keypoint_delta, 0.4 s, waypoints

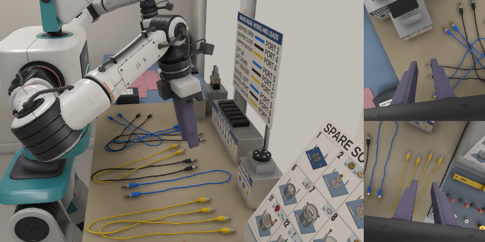R 22 395 730, 18 98 8, 39 0 -92, 27. L -87 394 1420, 20 98 -2, -9 0 -100, 27. Base. Camera 1497, 0 43 90, 100 -1 0

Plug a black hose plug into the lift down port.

L600507456445504473516502509
